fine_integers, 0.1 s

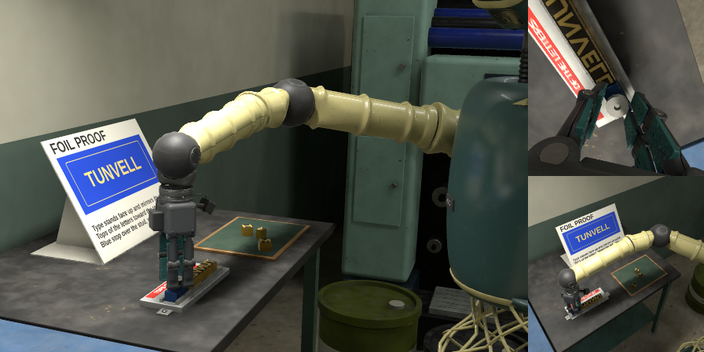R 795 309 60, 0 1 -100, -41 91 1, 37. Base. Camera 632 1560 536, 0 -98 -22, -100 -1 2
79531,30870,6040,-6583,30684,124,3674,0,0,0

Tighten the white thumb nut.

79479,30895,6121,-8049,30339,128,1777,-11,4,-1
